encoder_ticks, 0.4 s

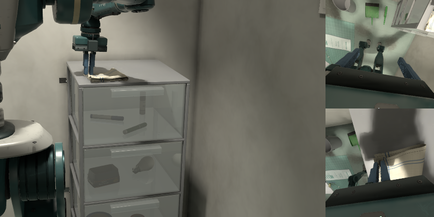R joints 82 43 -95 64 -87 76 14, 567 -323 233, 0 6 -100, 11 -99 -6, 7. L joints 116 5 -93 96 -64 87 -90, 347 -65 467, 0 0 -100, 0 -100 0, 110. Torso joints 435. Camera -919 -105 564, 91 -30 -29, -31 -95 4
2975,2534,963,2774,1057,2915,2210,7,3373,2103,992,3142,1322,3036,1024,110,435

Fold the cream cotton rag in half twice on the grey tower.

2975,2534,964,2766,1058,2916,2202,9,3373,2103,992,3142,1322,3036,1024,110,435
